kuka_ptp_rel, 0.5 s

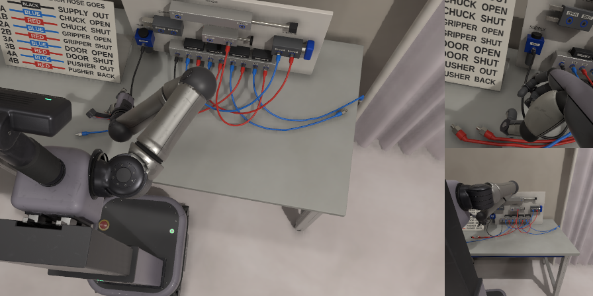R joints 100 34 38 141 2 74 -7, 374 -8 909, 23 57 -79, 93 -38 0, 13, tips 14 22 91, 15 57 91, 6 36 62, -9 34 55. Torso joints 827. Base. Camera -178 -425 2281, 30 4 -95, 9 -100 -2

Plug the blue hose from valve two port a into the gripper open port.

PTP_REL {A1 -8.90, A2 -11.30, A3 -1.75, A4 -9.86, A5 -11.35, A6 -8.51, A7 -1.39}
GRIP(12.6)
